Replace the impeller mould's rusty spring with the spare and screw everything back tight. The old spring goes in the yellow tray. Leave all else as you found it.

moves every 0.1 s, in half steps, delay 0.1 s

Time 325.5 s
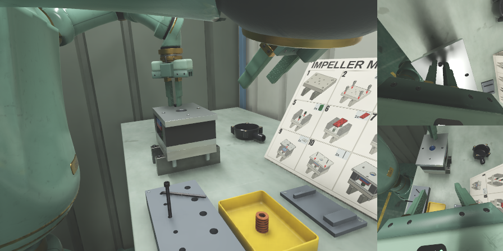C516 R531511356458571557581500559070e512487268 L488531418500600500594500467016e443449468

hold
L498500499500502500484
hold
hold
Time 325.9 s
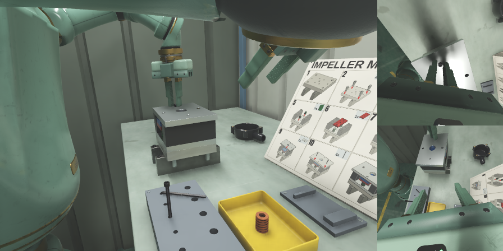C516 R531511356458571557581501559070e512487268 L488531418500600500594500466016e443449468

L500498500
hold
hold
L498498499500502500500
L498498499501522498500
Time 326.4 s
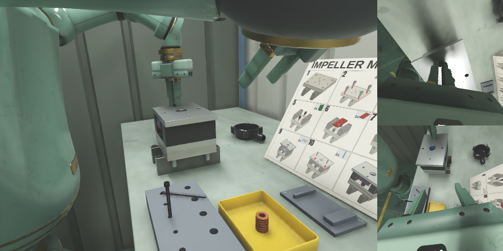C516 R531511356458571557581501559070e512487268 L488531418500600500594500466009e443449468

L498498499500546500500
L498498499500572500500
L498498499500592500500
L500498500500600500500
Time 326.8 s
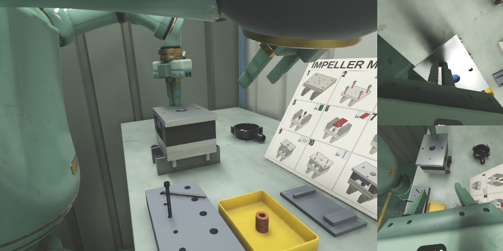C516 R532511356458571557581501559070e512487268 L488531418500600500578500437009e443451469

L500500500500602500500
L500500500500602500500
L500498500500602500500
L501498498500602500500
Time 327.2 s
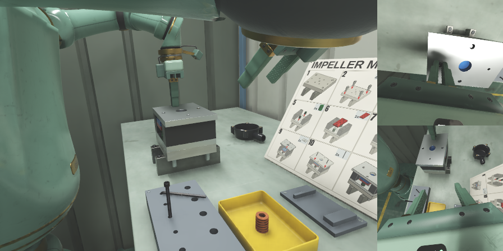C516 R531511356458571557581500559070e512487268 L488531418500600500502500400009e442459472

L501498498498602499500
L501498498498604499500
L501498498500604500500
L501498498500604500500
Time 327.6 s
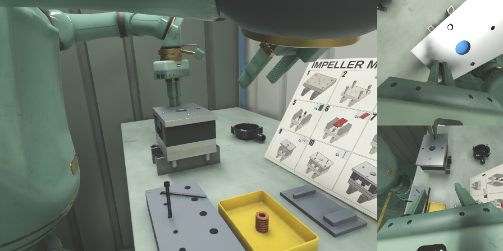C516 R531511356458571557581501559070e512487268 L488531418500600500438500422009e442463473

L501498498501602498500
L501498498499602497500
L499498497498602499500
L499498497500602500500
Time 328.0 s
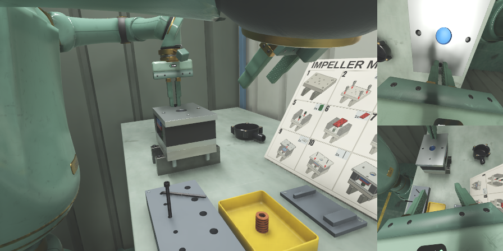C516 R531511356458571557581501559070e512487268 L488531418500600500401500489009e442469474

L499498497500604500500
L499498496500604500500
L499498497498602499500
L499498497498602499500
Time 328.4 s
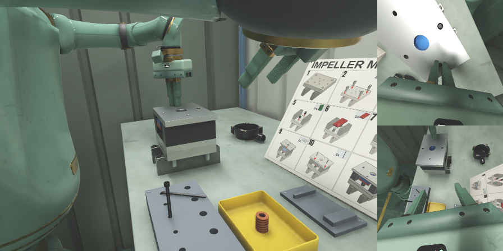C516 R531511356458571557581501559070e512487268 L488531418500600500422499562009e442474474

L499498497500604500500
L499498496500604500500
L499498496498602499500
L499498496498602499500
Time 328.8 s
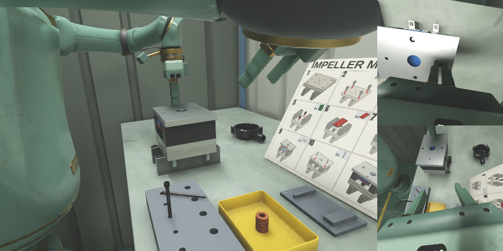C516 R532511356458571557581501559070e512487268 L488532418500600500489499599009e442479474

L499498497500604500500
L499498497500604500500
L499498497498602499500
L499498497498602499500
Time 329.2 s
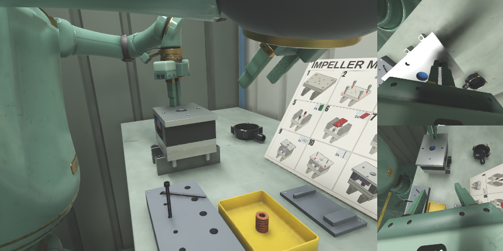C516 R532511356458571557581501559070e512487268 L488532418500600501563500578009e442485473

L499498497500600500500
L499498497500582500500
L499498497500558500500
L499498497498530499500
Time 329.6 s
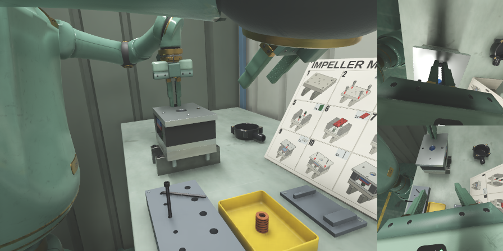C516 R531511356458571557581501559070e512487268 L488532418500600500598500518009e442490472

L499498497498510499500
hold
hold
L499498497500500500515
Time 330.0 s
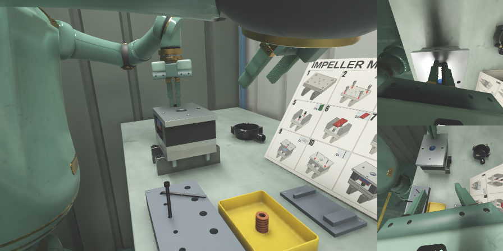C516 R531511356458571557581501559070e512487268 L488532418500600500600500504009e442491472

L499498497500500500507
hold
L499500502
hold
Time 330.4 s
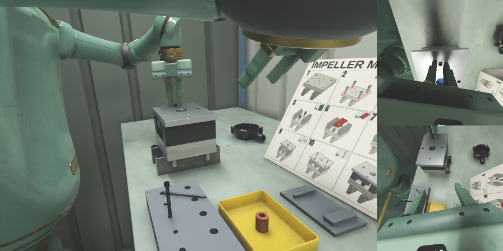C516 R531511356458571557581500559070e512487268 L488531418500600500600500503016e442491472

hold
hold
hold
L498498499500496500500
L498498499500478500500
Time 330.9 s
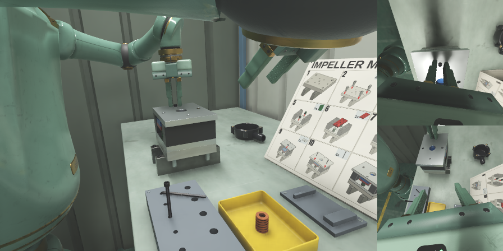C516 R531511356458571557581501559070e512487268 L488532418500600500600500504016e442491472

L500500500500454500500
L500500500500428500500
L498498499500408500500
L498498499500400500500
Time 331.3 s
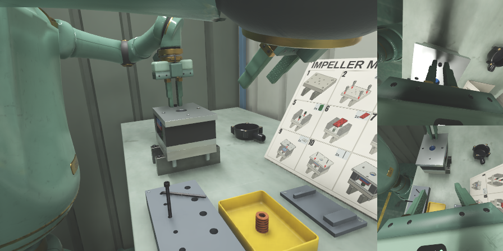C516 R531511356458571557581501559070e512487268 L488532418500600500589500545016e442489473

L500498500500398500500
L500498500500396500500
L500498500500396500500
L498498499500398500500
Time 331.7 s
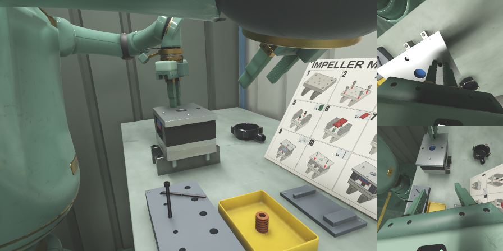C516 R531511356458571557581501559070e512487268 L488531418500600500532500595016e442482474

L498498499500398500500
L498498499500396500500
L500498500500396500500
L500500500500398500500
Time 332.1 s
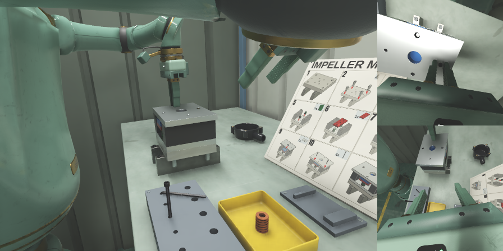C516 R531511356458571557581501559070e512487268 L488531418500600500455500589016e442477474

L498500499500398500500
L498498499500398500500
L500498500500398500500
L500498500500398500500
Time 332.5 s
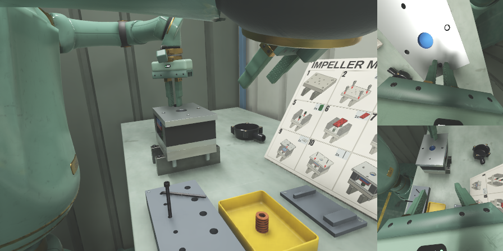C516 R531511356458571557581501559070e512487268 L488531418500600500405500532016e442471474

L498498499500396500500
L498498499500396500500
L498500499499398502500
L498500499499398502500
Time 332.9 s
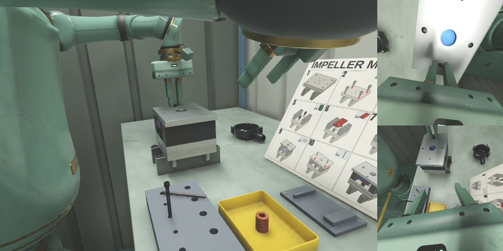C516 R531511356458571557581501559070e512487268 L488531418500600500416500446016e442465473

L500498500500396500500
L500498500500398500500
L498498499500398500500
L498498499500396500500
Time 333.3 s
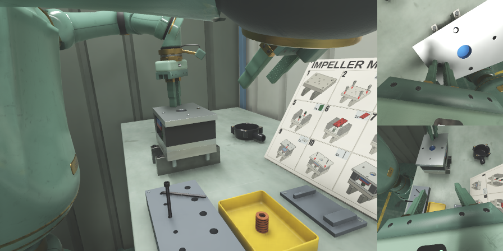C516 R531511356458571557581501559070e512487268 L488531418500600500469500405016e443461472

L498498499500396500500
L498498499500398500500
L498498499500398500500
L498498499500398500500
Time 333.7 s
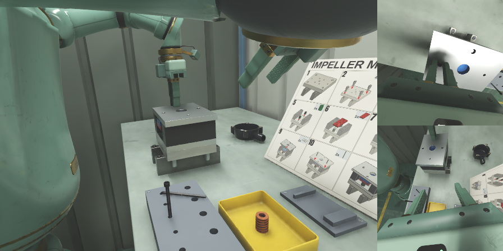C516 R531511356458571557581501559070e512487268 L488531418500600500545500411016e443455471

L500500500500400500500
L500500500500420500500e499486496
L500498500500442500500
L498498499500468500500
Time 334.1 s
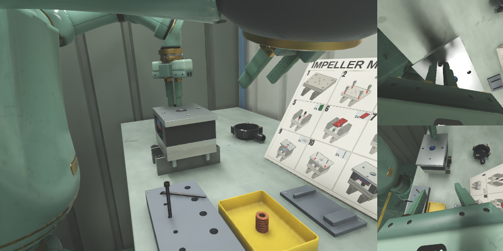C516 R531511356458571557581501559070e512487268 L488532418500600500591500458016e443450469

L498498499
hold
hold
L500500500500500500484
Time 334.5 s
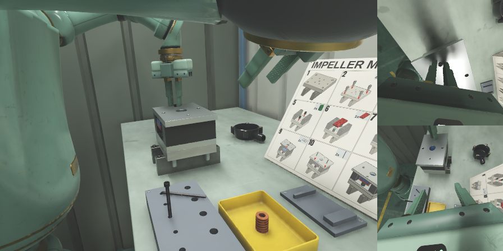C516 R531511356458571557581500559070e512487268 L488531418500600500594500466016e443449468

hold
hold
hold
L498500499500504500500
L499500497500522500500
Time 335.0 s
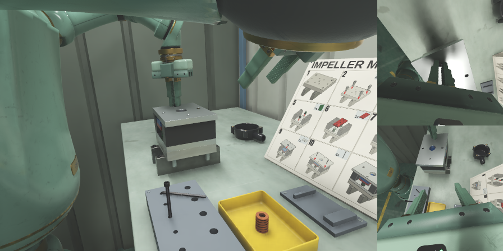C516 R531511356458571557581501559070e512487268 L488531418500600500594500467009e443449468

L499500497500546500500
L499500497500572500500
L499500497498594499500
L499500497498602499500
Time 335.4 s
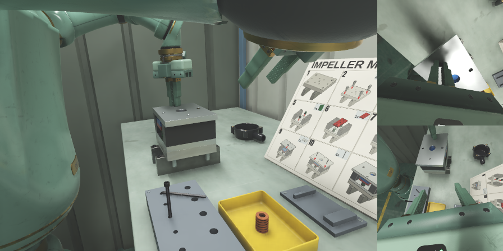C516 R531511356458571557581501559070e512487268 L488531418500600501578501438009e443452469

L499500497500604500500
L499500497500604500500
L499500497500604500500
L499500497498604499500
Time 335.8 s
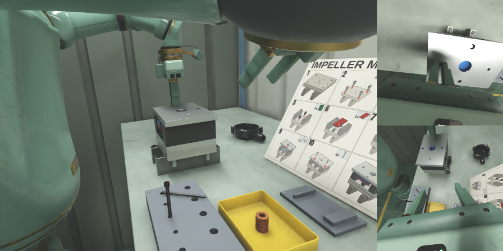C516 R531511356458571557581501559070e512487268 L488531418500600501503501400009e443459472

L499500497498604499500
L499500497500604500500
L499498497500606500500
L499498497500604500500
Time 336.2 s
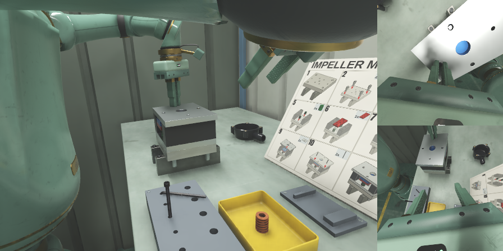C516 R531511356458571557581501559070e512487268 L488531418500600500439500421009e442463473

L499498496500604500500
L499498497500604500500
L499500497498604499500
L501500498498604499500
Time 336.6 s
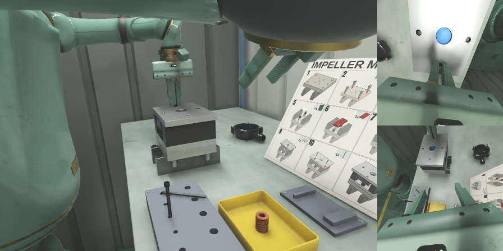C516 R531511356458571557581501559070e512487268 L488531418500600501401500488009e442469474

L501500498500604500500
L501500498500604500500
L499500497498604499500
L499500497498604499500
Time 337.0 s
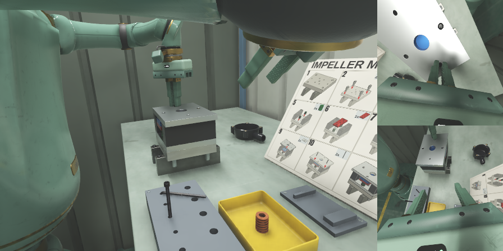C516 R531511356458571557581501559070e512487268 L488531418500600500428499569009e442476474

L499500497500606500500
L501500498500604500500
L501500498498604499500
L499500497498604499500
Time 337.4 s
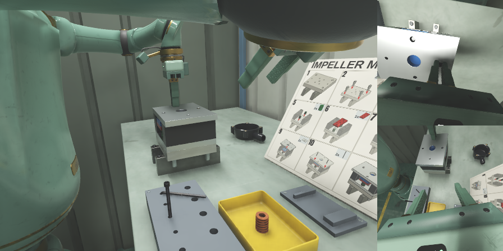C516 R531511356458571557581501559070e512487268 L488532418500600500498500600009e442481474

L499500497500604500500
L499500497500604500500
L499500497498604499500
L501500498498604499500
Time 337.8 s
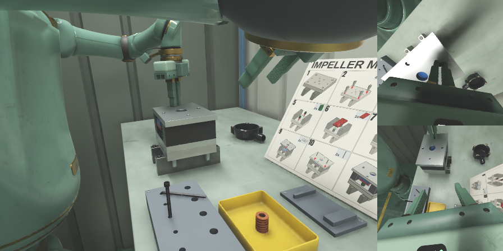C516 R532511356458571557581501559070e512487268 L488532418500600501562500578009e442485473

L501500498500600500500
L501500498500580500500
L501500498498558499500
L501500498498532499500
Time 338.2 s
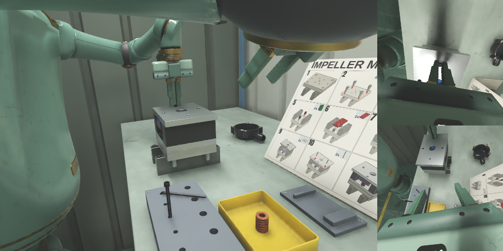C516 R531511356458571557581500559070e512487268 L488532418500600500599500513009e442491472

hold
hold
L501500498500500500514
L501500498500500500507
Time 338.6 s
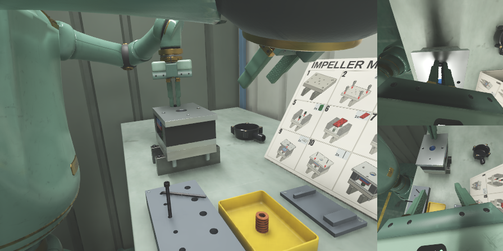C516 R531511356458571557581500559070e512487268 L488532418500600500600500504009e442492472

hold
hold
hold
hold
hold
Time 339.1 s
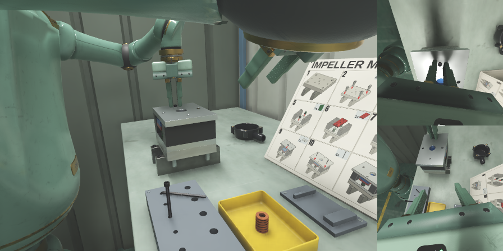C516 R531511356458571557581500559070e512487268 L488532418500600500600500504016e442492472

L497498501500496500500
L497498501500478500500
L498500499500456500500
L500500500500428500500
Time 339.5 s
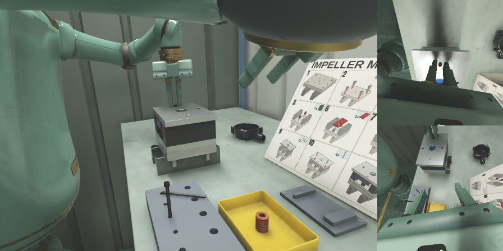C516 R531511356458571557581500559070e512487268 L488532418500600500599500516016e442491472

L500498500501406498500
L498498499500398500500
L498498499500398500500
L500498500500398500500
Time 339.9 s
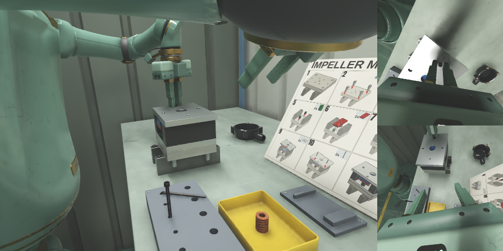C516 R531511356458571557581500559070e512487268 L488532418500600500565500576016e442486473

L498498499500398500500
L498498499500396500500
L498498499500396500500
L500500500500398500500
